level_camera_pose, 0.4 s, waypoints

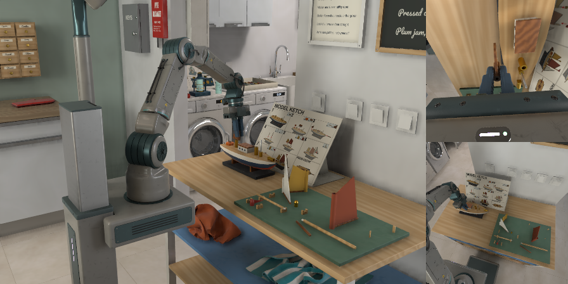R 110 490 1798, 11 98 -18, 82 1 57, 11. Camera 671, 0 28 96, 100 0 0
R528623700511598482582501557011

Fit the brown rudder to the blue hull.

R515628736511598482582501557000
